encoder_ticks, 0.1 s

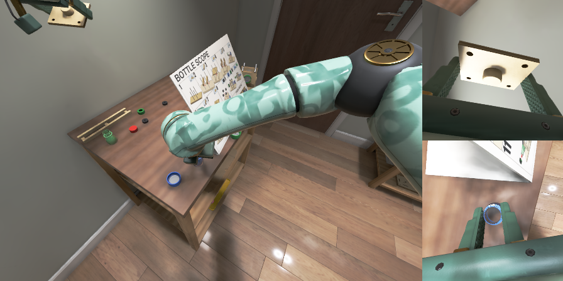R joints 117 -3 -114 96 95 -84 134, 525 65 814, 46 -1 -89, -7 -100 -2, 24. L joints 145 54 -115 82 96 -63 51, 720 401 1140, 83 9 -55, -5 100 8, 85. Torso joints 190. Base. Head 3 48. Camera 214 4 1220, 67 3 -74, 5 -100 0
3382,2010,751,3141,3131,1097,3574,24,3703,2660,739,2984,3135,1332,2629,85,190,0,0,2048,2082,2591

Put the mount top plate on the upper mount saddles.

3381,2009,750,3141,3129,1098,3576,39,3703,2660,739,2984,3135,1331,2628,75,190,0,0,2048,2082,2591
